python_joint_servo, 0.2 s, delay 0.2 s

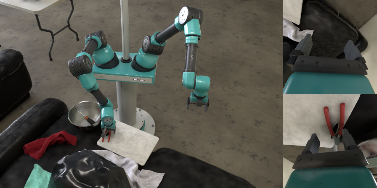R joints -9 73 117 -91 20 100, 497 -43 580, -10 -3 -99, 5 -100 3, 66. L joints 20 26 107 -28 44 0, 527 517 928, 0 0 -100, 0 100 0, 94. Camera 1647 305 2057, -72 -8 -69, -12 99 1
right.servo_j([-0.154, 1.273, 2.048, -1.592, 0.357, 1.753])
right.gripper.move(0.066)
left.servo_j([0.351, 0.451, 1.866, -0.485, 0.761, -0.008])
left.gripper.move(0.094)

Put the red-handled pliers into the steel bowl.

right.servo_j([-0.149, 1.283, 2.030, -1.540, 0.359, 1.706])
